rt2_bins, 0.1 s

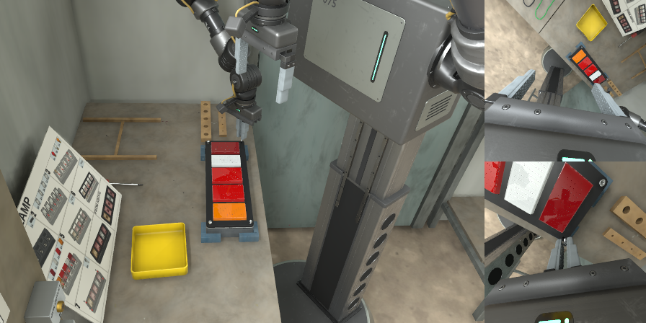R 66 -380 87, 0 0 -100, 20 -98 0, 8. L 314 -40 541, 0 0 -100, 0 -100 0, 110. Base. Camera 795 490 967, -49 -57 -66, -79 61 6

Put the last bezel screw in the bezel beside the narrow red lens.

0 129 128 127 128 128 128 255 128 128 128 128 128 128 0 128 128 128
